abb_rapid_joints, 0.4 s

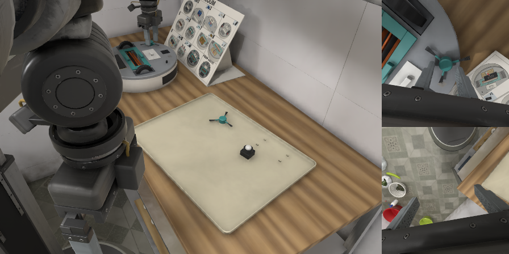R joints 107 25 -97 143 -77 9 -152, 349 -167 335, 0 0 -100, 0 100 0, 110. L joints 50 86 -136 46 -5 41 64, 111 864 95, 0 0 -100, 42 91 0, 42. Torso joints 877. Base. Camera 478 -370 668, -12 76 -64, 99 16 0
T_ROB_R: MoveAbsJ [107.5,25.0,-97.4,143.4,-77.3,9.4,-151.5], vmax, fine, tool0;
T_ROB_R: g_MoveTo 110.0;
T_ROB_L: MoveAbsJ [49.8,86.2,-135.7,46.2,-5.2,41.3,64.5], vmax, fine, tool0;
T_ROB_L: g_MoveTo 41.9;
Set_torso [877.0];
Set_base [0.0,0.0,0.0];

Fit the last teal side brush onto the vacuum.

T_ROB_R: MoveAbsJ [106.4,24.7,-98.0,143.1,-77.4,8.0,-151.8], vmax, fine, tool0;
T_ROB_L: MoveAbsJ [66.8,92.7,-128.8,56.0,-32.8,30.7,43.7], vmax, fine, tool0;
Set_torso [884.2];
